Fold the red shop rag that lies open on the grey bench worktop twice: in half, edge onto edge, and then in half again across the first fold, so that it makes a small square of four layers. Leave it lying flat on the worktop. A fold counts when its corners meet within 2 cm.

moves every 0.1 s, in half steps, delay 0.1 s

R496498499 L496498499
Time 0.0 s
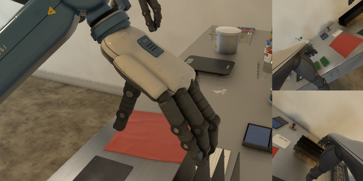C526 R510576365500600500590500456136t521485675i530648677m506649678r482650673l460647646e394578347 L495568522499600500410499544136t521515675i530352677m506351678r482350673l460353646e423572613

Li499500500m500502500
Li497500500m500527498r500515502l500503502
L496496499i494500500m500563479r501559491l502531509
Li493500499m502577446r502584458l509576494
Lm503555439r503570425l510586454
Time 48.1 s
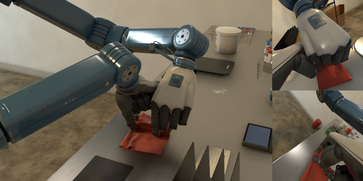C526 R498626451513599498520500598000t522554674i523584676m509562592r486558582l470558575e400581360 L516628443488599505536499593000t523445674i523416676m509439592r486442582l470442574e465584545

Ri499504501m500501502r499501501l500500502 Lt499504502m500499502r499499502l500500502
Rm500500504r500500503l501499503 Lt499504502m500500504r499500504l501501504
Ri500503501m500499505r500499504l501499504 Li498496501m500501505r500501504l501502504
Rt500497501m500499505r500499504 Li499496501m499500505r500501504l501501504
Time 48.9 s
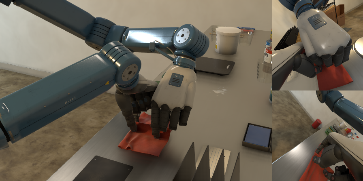C526 R498626451513599498520500598001t522552676i523587677m509562599r486558588l470556580e400581360 L516627443488599505536499593001t522447675i522412677m509438599r486442589l470444580e465584545

R498490499t500490501i499506501m499500503r500500503l500500503 Ll500500502
R498486499t500489501i500505501m500500503r500500503 Lt499505501m500500502r500500502
R498484499m500500503l500500502
Rt500496500r500499502
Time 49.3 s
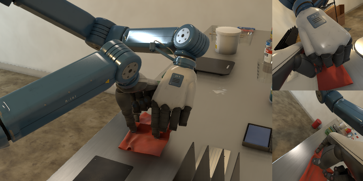C526 R498625451512599497520500598013t522543677i522592678m509562603r486558592l470556584e400580360 L516627443488599505536499593001t522448675i522412677m509438602r486442591l469444582e465584545

Ri499501500 Li499497501
hold
Lm500500501
R497500497
R497506497
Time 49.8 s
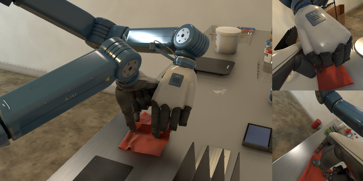C526 R498624451512599497520500598018t521539677i522594678m509562605r486557594l469556584e401580359 L516627443488599505536499593003t522449675i522412677m509439603r486442592l469444583e465584545

R497512495
R499512497
R499508497
R499506497
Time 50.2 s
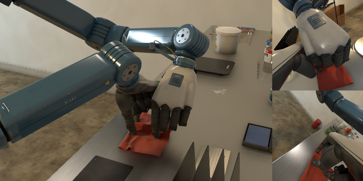C526 R498626451513599498520500598018t521539677i522593678m509562605r486557594l469556584e400581360 L516627443488599505536499593003t522449675i522411677m509439603r486442592l469444583e465584545

R499506497
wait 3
R499504497i500501500
hold
hold
Ri499501500
hold
Rt500502500i500499500 Lt500501500i499500500
Rt500505499i500496499r500501499 Lt500495499i500506499m500499498r500500498l501500499
R498506499t501516496i502486496m500500496r500501497l501500497 L498506499503500499500t501486496i502514496m500500496r500500496l501499497
Rt502528492i504474492r500500496 Lt502474491i504525491m500500495l501499496
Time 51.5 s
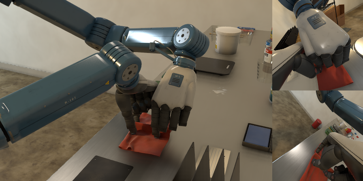C526 R498626451512599497520500598010t521544675i522589677m509562604r486557593l470556584e400581360 L516628443488599506536499593000t522444674i523418676m509438601r486442590l470444581e465583545

Rt504533488i505469488m500500495r500500496l501501496 L496506499t503471488i505527488m500500496r500500496
Rt503524490i504477491m500500495r500500496l501501496 Lm500500496r500499496l501499497
R498502499t503523491i504478491r500500496 Lt503473488i505526489m500500496r500499496l500499497
Rt503524490m500500496r500501496l501501497 Lt503473488m500500496r500499496l500499497
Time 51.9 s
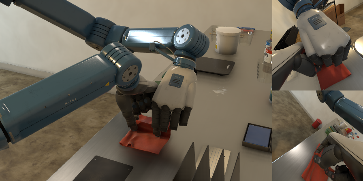C526 R498627451512599497520500598000t522556673i524577674m509562598r486557587l470557579e400581360 L516628443489599506536498593000t523441673i524419675m509438596r486441585l470442577e465583545

R499504497t503525490i504476490m500500496r500501496l500501497 L494506498t502473488i504527488m500500496r500499496l500499497
Rt504527489i505475489m500500496r500501496l500501497 Lt501472487i501528487m500500496l500499497
R499506497i505474489m500500496r499501496l500501497 Lm500499497r499499497
Rt504528488m500500496r499501497l500501497 L496508501t501472487m500499497r499498498l500499498
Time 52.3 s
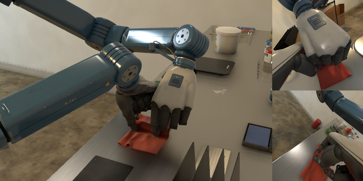C526 R498626451513599498520500598000t522556673i523577675m509562593r486558583l470558575e400581360 L516628443489599506536498593000t523440674i523419675m509438591r486441581l469441573e465584545

Ri505473488m500501497r499501497 Lm500498498
Rt504529488m500501497r500502498l500501498
Rt504530488m500502498
Ri505473487r500502499
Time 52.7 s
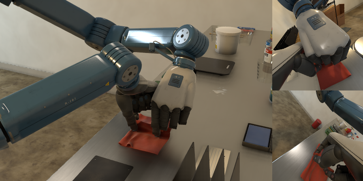C526 R498626451513599498520500598000t522556674i524577675m509564589r486560580l469560572e400581360 L516628443488599506536499593000t523440674i523419675m510436589r485439580l469440572e465584545

Ri504472487
Rt504530487
hold
R496504499497500501500i504471486 L498504499500500500500
R494492498496500501500t503531487 L497492501497500501500
R494478498i504471486 L496478501
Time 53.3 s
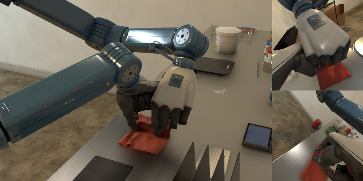C526 R498626451512599497520501598000t523557674i525577676m509564589r486561579l469560572e400581360 L516628443488599505536499593000t523440674i523419675m510436589r485439580l469440572e465584545

R494466498 L496466501497500501500
R494462500498500499500t503527489i504474488 L494462498
R496464501t503520492i504480492m500500498r499502498l500500499 L496464499
R497470501499500497500t502513496i502487496m500501498 L496470499501502503500
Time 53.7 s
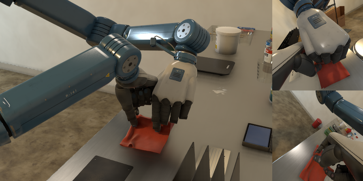C526 R498620450513599495520502598000t521557674i523578676m509564589r486561579l469560572e402578359 L516622443487599504536501593000t523440674i523419676m510436589r485439580l469440572e466582546

R498482499t502511496i502488496m500500499
R496494499500500500500t501512496m500500501r500499500
Ri502488496l501500501 L498498499
Rr500500501
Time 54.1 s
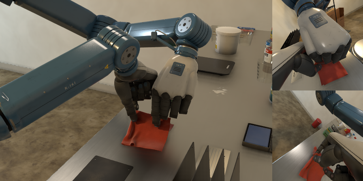C526 R498617451513599495520502598000t521556675i523577676m510565588r485561578l468560571e402577358 L516619443486599504536501593000t523440674i523419676m510436589r485439580l469440572e466581545

R498498499
hold
R498508499503500499500 L496506499501498498500
R498522499504500499500 L496518499504498495500
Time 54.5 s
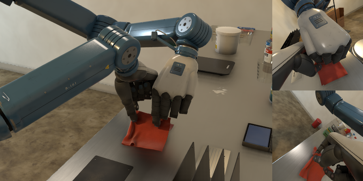C526 R498618451513599495520502598000t521556675i523577676m510565588r486562579l469560572e402577359 L516619443486599504536501593000t523440674i523419676m510436589r485439580l469440572e466581545

R497530497 L496528499
R498528499 L496528499
R498522499 L496522501
R496514499 L496512501
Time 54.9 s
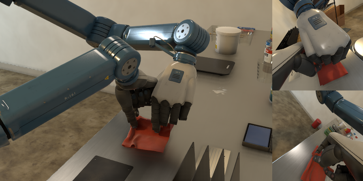C526 R498624451513599497520501598000t521556675i523577676m510565588r486562579l469560572e400581359 L516625443488599506536499593000t523440674i523419676m510436589r485439580l469440572e465583545

R496504499m500499501 L498504499t502478491i504523491m500501502r500500501l501501502
Lt500497498i501507497m500503506r501504504l502503504
Lt499515503i499492502m499502512r501505509l502505508
Lt498520503i498488502m499501508r500502508l501502506
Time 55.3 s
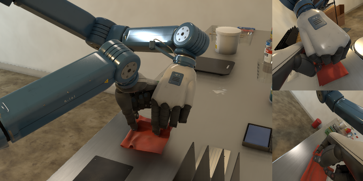C526 R498625451513599497520501598000t521556675i523577676m510564589r486562579l469560572e400581359 L516626443488599506536499593000t523442674i523419676m510438593r486442583l470443575e465583545

Lt499521503i498485503m500500505r500500506l500501504
Lt500509501i499493501m500500503r500500503l500500503
Lt500502500i499498500m500500503r500500503
Lt500498500i500501500m500500503r500500503l500500503
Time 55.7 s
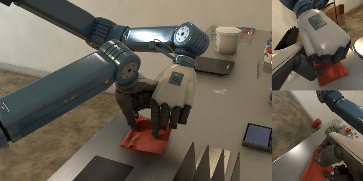C526 R498625451513599497520501598000t521556675i523577676m510564589r486562579l469560572e400581359 L516626443488599506536499593018t522462677i522406678m509439602r486443591l470445582e465583545

L496492499m500500503
L496484499m500499503r500500502l500500502
L496484499
hold
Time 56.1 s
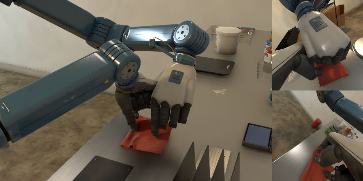C526 R498625451513599497520501598000t521556675i523577676m510564589r486562579l469560572e400581359 L516624443488599506536499593017t521460677i522406678m509438605r486443593l469445584e465583545

hold
L497500501t500499500i500501500
L497502501t500496500i500505500
L497502501t500495500
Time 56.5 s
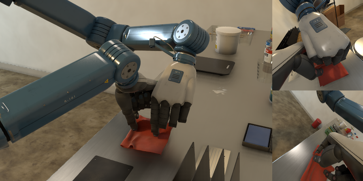C526 R498625451513599497520501598000t521556675i523577676m510564589r486562579l469560572e400581359 L516625443488599506536499593015t522459677i522408678m509438605r486443594l469445584e465583545

Lt500495500i500506500
Lt500495500i501506500
Lt500496500i501506500
Lt500496500i501506500
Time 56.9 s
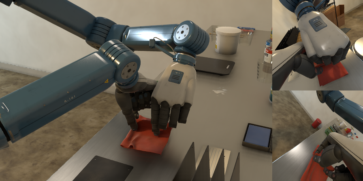C526 R498625451513599497520501598000t521556675i523577676m510564589r486562579l469560572e400581359 L516625443488599506536499593005t522452677i523415678m509438605r486443594l469445584e465583545

Lt499495500i500506500
Lt499495500i500506500
Lt500495500i501506500
Lt500495500i501506500
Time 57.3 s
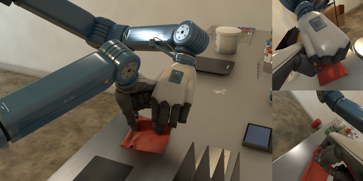C526 R498625451513599497520501598000t521556675i523577676m510564589r486562579l469560572e400581359 L516625443488599506536499593000t521447677i523422679m509438605r486443594l469445584e465583545

Lt500495500i501506499
Lt500494499i501507498
Lt500492499i500504499
Lt501485495i502516495m500500498r499499498l501499499
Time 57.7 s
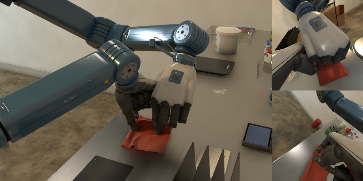C526 R498625451513599497520501598000t521556675i523577676m510564589r486562579l469560572e400581359 L516625443488599506536499593000t521445678i523423679m509438605r486443594l469445584e465583545

Lt502476491i504526490m500501495r500500496l501499496
Lt502478492i504524491r500500496
Lm500500495r500500496l501499496
Lm500500495r500500496l501499496
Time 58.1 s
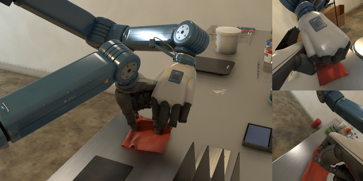C526 R498625451513599497520501598000t521556675i523577676m510564589r486562579l469560572e400581359 L516625443488599506536499593000t521445678i523424679m509439601r486443590l470444581e465583545

Lr500500496
Lm500500496r500499496l500499497
Lm500500496r500499496l500499497
Lm500500496r500499496l500499497
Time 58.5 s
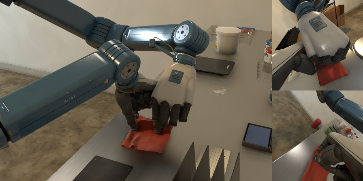C526 R498625451513599497520501598000t521556675i523577676m510564589r486562579l469560572e400581359 L516625443488599506536499593000t521445678i523424679m509438594r486442584l470442576e465583545

Lm500499496r499499496l500499497
Lm500499497
Lm500498498r499498498l500499498
R498496499 Lm500498498
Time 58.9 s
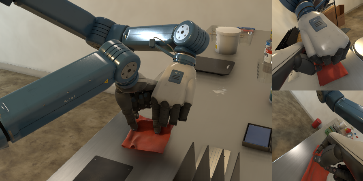C526 R498625451513599497520501598000t521556675i523577676m510564589r486562579l469560572e400581359 L516625443488599506536499593000t521445678i523424679m509437590r486441580l469441573e465583545

R498488499 L498492499498500499500m500499499r500498499
R497480501 L498486499496502501500r500498499
R496472501 L498480499
R496470499 L496476499
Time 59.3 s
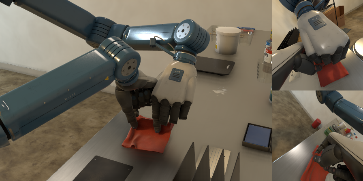C526 R498622451513599497520501598000t521556675i523577676m510564589r486562579l469560572e400580359 L516623443488599504537501593000t521445678i523424679m509436589r486439579l469441572e465583545

R497470497 L496472499
R496472499 L496474499t502476492i504524491
R497482501 L498482499499500502500i504525491
R497492501 Lt503475491i505526490
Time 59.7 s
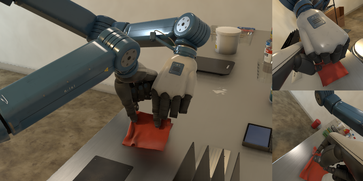C526 R498617451514599497520500598000t521556675i523577676m510564589r486562579l469560572e401578358 L516619443488599504536501593000t521445678i523424679m509436589r486439579l469441572e466581546

Lt503474491i505526490
Lt503472490i505526490
Lt503471489i505527489
Lt503470489
Lt503469489i505528488
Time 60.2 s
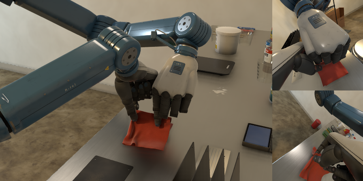C526 R498617451513599497520501598000t521556675i523577676m510564589r486562579l469560572e402578359 L516618443487599504536501593000t521446678i523425679m509436589r486439579l469441572e466581545

Li506530487
Lt503469488i505531487
Lt503469488i506532486
Lt503468487i506533486
Lt503467487i506534485
hold
Lt503466486i506535484
Lt503465486i506536484
Lt504464485
R497500497 L496500499i507537483
R495512490 L494512492503498497500t504463484i507538482
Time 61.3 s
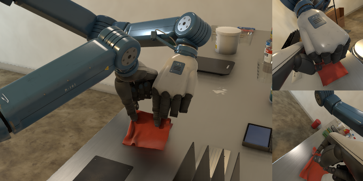C526 R498617451513599497520501598000t521556675i523577676m510564589r486562579l469560572e402578359 L516618443487599504536501593000t521445678i524424679m509436589r486439579l469441572e466581545

R494524486 L492522487t504462484
R492530485 L492526485503500497500t505460482i508541480
R493526489 L495524490t505459482
R495520494 L494518494
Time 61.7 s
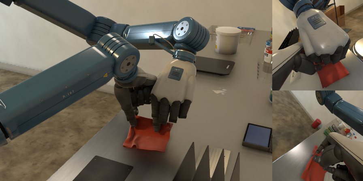C526 R497621449513599497520501598000t521556675i523577676m510564589r486562579l469560572e400580358 L516623441488599506536499593000t521445678i523424679m509436589r486439579l469441572e466583544

R497512497 L494512498t505460482
Lt503473489i505527488m500501504r500501502l501501502
Lt501495496i501503497m500501508r500503509l501502504
Lt500510499i498488499m500502514r500502509l501503511
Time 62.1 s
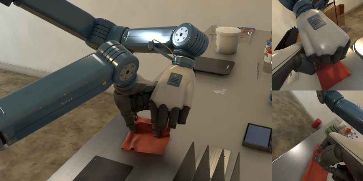C526 R497625448513599497520501598000t521556675i523577676m510564589r486562579l469560572e398581357 L515626441488599506536499593000t521445677i523424679m509437591r486440581l469441573e465584544

Lt500512499i498486499r500502506l501502506
Lt500514501i498486500m499500507r500500503l500501503
Lt500505500i499495500m499500503r500500503l500500503
Lr500500503l500500502
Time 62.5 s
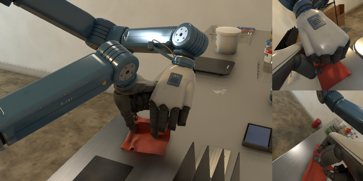C526 R497625448513599497520501598000t521556675i523577676m510564589r486562579l469560572e398581357 L515626441489599506536499593010t521456676i522411678m509438604r486442589l470444581e465584544

Lt500498500i500501500r500500503l500500503
L498494499i500501500r500501502
L498490499i501501500r500501502l501501502
hold
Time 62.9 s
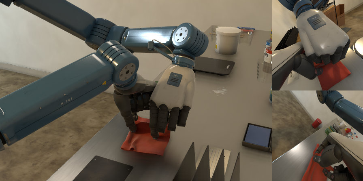C526 R497625448513599497520501598000t521556675i523577676m510564589r486562579l469560572e398581357 L515626441489599506536499593010t521456676i522411678m509438606r486442592l469444584e465584544

hold
L496498499m499500500
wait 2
Lt500502500i500499500
L497500503t500503500i500497500
L499502510
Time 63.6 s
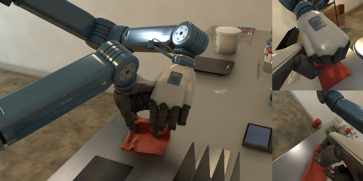C526 R497625448513599497520501598000t521556675i523577676m510564589r486562579l469560572e398581357 L515625441489599506536499593010t521456676i523411678m508438605r486443594l470445585e465583544

L499508510m499500500
L498512506
L496514501
L496510499
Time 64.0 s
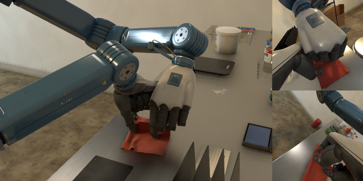C526 R497625448513599497520501598000t521556675i523577676m510564589r486562579l469560572e398581357 L515627443489599506536499593013t521458676i523409678m507438606r486443594l470445585e464584545

Li499499500
Li498498501
Lt501497500i499500500m501500499l500500499
L498508499t501493499i500504499m501500496r500499496l500499497
Lt501492498i500506498m501500495r500500496l501499496
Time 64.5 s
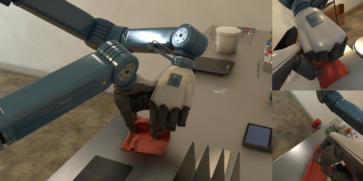C526 R497625448513599497520501598000t521556675i523577676m510564589r486562579l469560572e398581358 L515627442489599506536499593012t521458676i523410678m508438605r486443594l470445585e464584545

L496506499t500495499i499503499m501500495r500500496l501499496
Lt500499500i499499500m501500496r500500496l501499496
Lt499502501i499497501m500500496r500500496
Lt499503501i499496501m500500496r500499497l500499497
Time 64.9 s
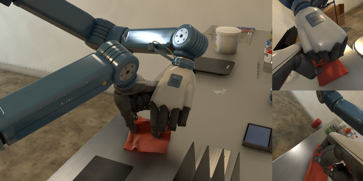C526 R497625448513599497520501598000t521556675i523577676m510564589r486562579l469560572e398581357 L516627442489599506536499593005t522452675i523415676m509438599r486443588l470443579e464584545

Lm500500498l500500499
Lm500500501r499499501l500500501
Rt501511497i501491497m500500502r500499501l501499501 Li499497501m500501503r499500503l500501502
Rt501501499i500500499m500497505r500500504l501498505 Lt499504501m500501504l500501503
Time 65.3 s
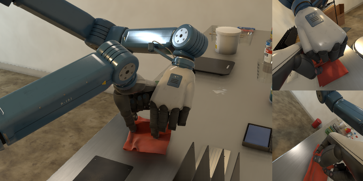C526 R497625448513599497520501598000t521556675i523577677m510563589r486561579l469560572e398581357 L515627442489599506536499593006t522452675i522413677m509438598r486442587l470443579e464584545

R498496499500494500500t500492501i499509501m499499508r500497511l502497509 Li499497501r500500503
R498492499500486500500t500489501i498511501m499499513r500496512l501497510 Lm500500503l501500502
R499490497500480500500t500489502i498511502r500497508 Lt500503501r500500502
R499492497502480501500t500494501i499505501m500500507r500499504l500499503 Ll501500501
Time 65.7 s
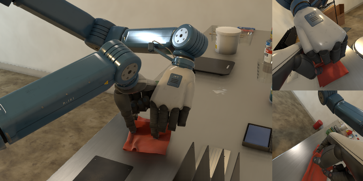C526 R497624448514599498511501599008t521546676i522588678m509561602r486557592l470556583e400580358 L515627442489599506536499593007t522453676i522412677m509439602r486442590l470444582e464584545

R498496499502484501500t500498500i500501500r500500502l500500502 Lm499499501
Ri500499500m500500502 Lr500500501l500500501
Lm500500501
Rl501500500 Lm500500501
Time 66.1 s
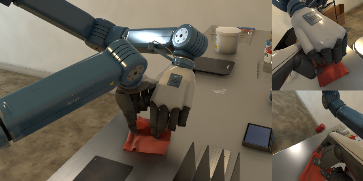C526 R497624448514599500504500600010t521544676i522589678m509561605r486557594l469556585e401579359 L515627442489599506536499593007t522453676i522412677m509438603r486442591l469444583e464584545

hold
R496504499
R496510499m499501500
R499514497497500501500
R499510497
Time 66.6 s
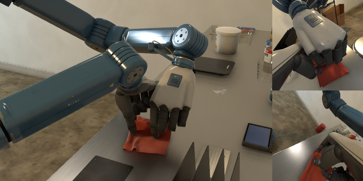C526 R497626448513599499504500600010t521544676i522589678m508562605r486557594l470556585e401580360 L515627442489599506536499593007t522453676i522412677m509438603r486442591l469444583e464584545

R498506499
hold
hold
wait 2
Ri499502500
